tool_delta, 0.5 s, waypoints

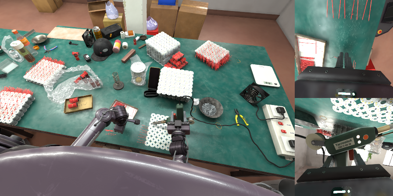R 177 685 321, 17 23 96, -96 27 11, 54. L -149 784 274, -8 100 3, -24 1 -97, 5. Base. Head 12 58. Camera 1567, 0 85 53, 100 0 0

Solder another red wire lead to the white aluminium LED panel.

R499500500500500500491 L396551516499509491503 B500500500 E500500
